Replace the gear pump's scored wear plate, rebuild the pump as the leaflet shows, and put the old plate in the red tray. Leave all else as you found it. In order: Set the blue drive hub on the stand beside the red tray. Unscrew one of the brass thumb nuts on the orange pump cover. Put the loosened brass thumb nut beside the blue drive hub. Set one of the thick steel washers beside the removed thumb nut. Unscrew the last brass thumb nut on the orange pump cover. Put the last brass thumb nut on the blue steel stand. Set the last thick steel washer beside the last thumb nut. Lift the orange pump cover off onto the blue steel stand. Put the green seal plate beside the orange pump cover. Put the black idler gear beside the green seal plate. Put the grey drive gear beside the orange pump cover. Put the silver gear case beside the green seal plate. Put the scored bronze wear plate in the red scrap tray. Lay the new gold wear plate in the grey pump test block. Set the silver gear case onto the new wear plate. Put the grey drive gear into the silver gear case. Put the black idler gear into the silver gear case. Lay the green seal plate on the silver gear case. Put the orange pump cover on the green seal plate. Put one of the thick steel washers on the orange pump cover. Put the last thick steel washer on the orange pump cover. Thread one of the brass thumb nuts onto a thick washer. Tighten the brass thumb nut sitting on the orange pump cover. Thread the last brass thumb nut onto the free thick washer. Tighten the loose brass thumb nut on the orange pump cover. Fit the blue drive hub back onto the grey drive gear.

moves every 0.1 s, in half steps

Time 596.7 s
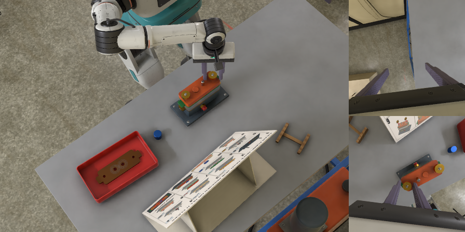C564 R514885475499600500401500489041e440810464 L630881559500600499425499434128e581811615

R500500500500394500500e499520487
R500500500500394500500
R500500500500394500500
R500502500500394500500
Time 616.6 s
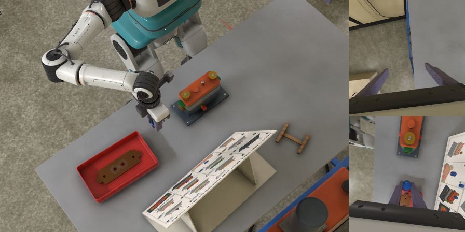C564 R466886432500600500563500422027e397834457 L630881559500600499425499434128e581811615

R518428519
R536442533
R552462544e540464500
R561482550
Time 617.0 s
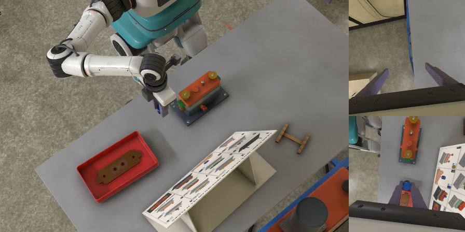C564 R473873438500600500563500422027e404827457 L630881559500600499425499434128e581811615

R563494554
R561500557
R562504558
R563502556e551478503
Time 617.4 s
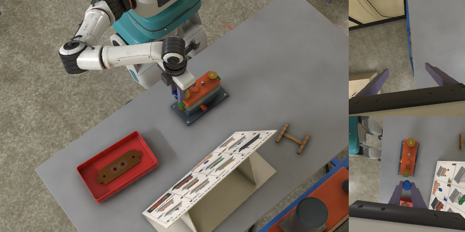C564 R487872451500600499563500422027e415822457 L630881559500600499425499434128e581811615

R562500555
R560498554
R553502550
R543510540
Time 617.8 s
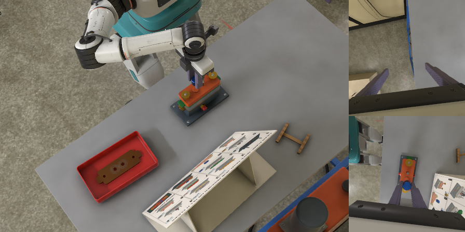C564 R500872463499600499562500422027e427818458 L630881559500600499425499434128e581811615

R528522526
R516530515
R507530507e504504498
R502522501
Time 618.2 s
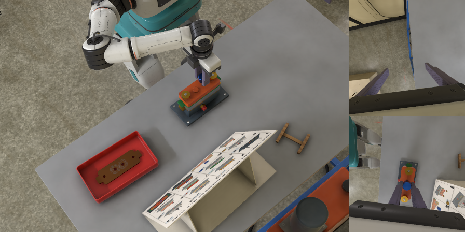C564 R505878467500600500563500422027e431819458 L630881559500600499425499434128e581811615

R500510500
hold
hold
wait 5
R500502500
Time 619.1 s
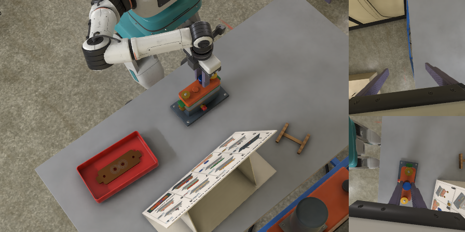C564 R505880467500600500563500422027e431819457 L630881559500600499425499434128e581811615

R500504500
R500506500
R502506501
R502504501
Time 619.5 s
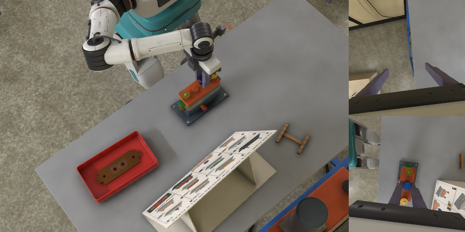C564 R505881467500600500563500422027e431819457 L630881559500600499425499434128e581811615

R500504500
R499506502
hold
R500504500
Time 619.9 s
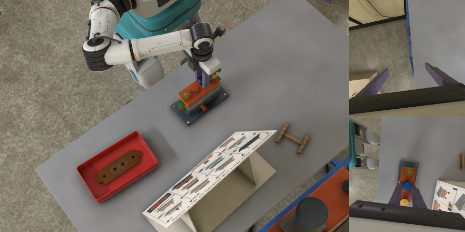C564 R505882467500600500563500422027e431820457 L630881559500600499425499434128e581811615

R500504500
hold
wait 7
R502502501
R502506501
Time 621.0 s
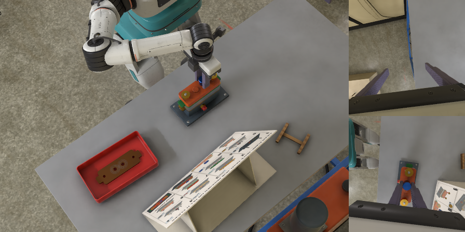C564 R505882467500600500563500422027e431820457 L630881559500600499425499434128e581811615

R500506500
R500506500
R498506499
R498506499
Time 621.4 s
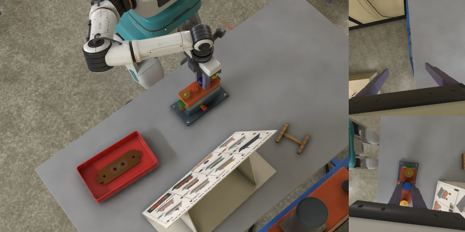C564 R505884467500600500563500422027e431821457 L630881559500600499425499434128e581811615

R500506500
R500506500
R500508500
R500510500
R500512500
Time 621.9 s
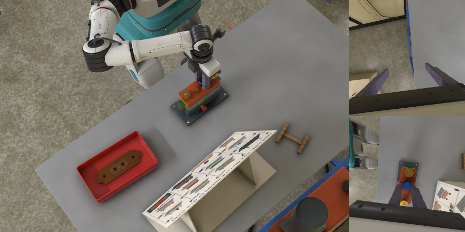C564 R505884467500600499562499422027e431821456 L630881559500600499425499434128e581811615

R500514500
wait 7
R500516500
R500518500
R500520500
R500522500
R501524498
R501526498
hold
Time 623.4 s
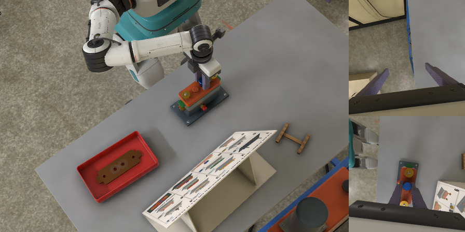C564 R505884467501600499563499422027e431821456 L630881559500600499425499434128e581811615

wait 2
R501520498
R501516498
R501512498
R501508498
R501504498
R500502500
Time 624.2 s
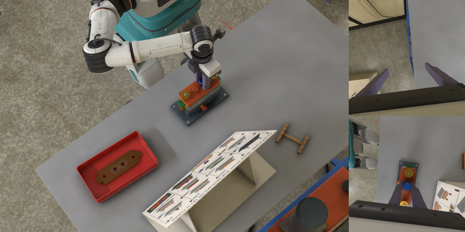C564 R505884467500600500563500422027e431821456 L630881559500600499425499434128e581811615

R500500500
R500498500
R500496500
R501496498
R501494498
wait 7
R501494498500500500523
hold
hold
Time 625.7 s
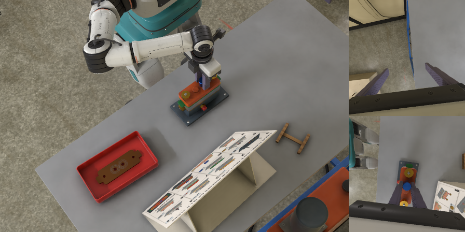C564 R505884467500600500563500422028e431821456 L630881559500600499425499434128e581811615

hold
hold
hold
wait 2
R499480502
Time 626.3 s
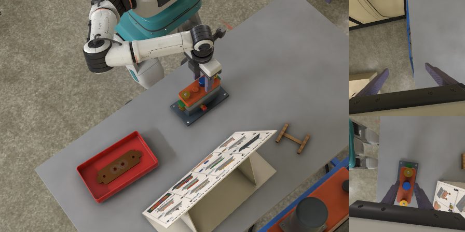C564 R505884467500600500563500422050e431821456 L630881559500600499425499434128e581811615

R497456501
R494434498e497470515
R485426497500500500540
R457436493500500500540
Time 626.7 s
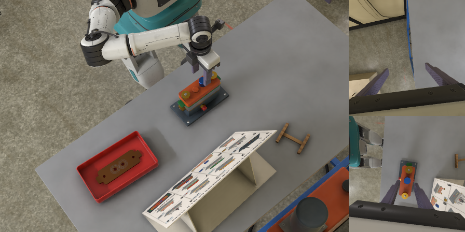C564 R503870467500600500563500422050e430816459 L630881559500600499425499434128e581811615

R428456486500500500540
R411476482500500500540
R404488482499500502540
R406492483501500503540
